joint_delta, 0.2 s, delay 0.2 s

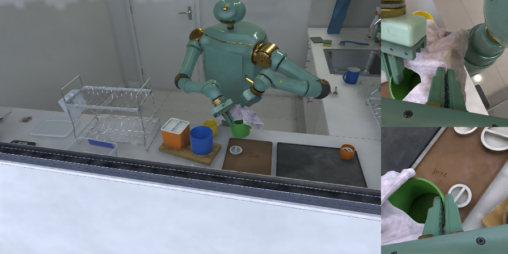R joints 60 -11 -73 84 76 -76 29, 365 261 149, 3 66 -75, 97 -20 -14, 5. L joints -9 70 22 141 139 -104 -18, 270 258 221, -2 -55 -84, -99 10 -5, 3. Torso joints 377. Base. Camera 1330 998 994, -55 -60 -57, -70 71 -7

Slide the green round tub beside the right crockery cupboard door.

R500500501499501501498495 L486561535455590471523497 B500500500
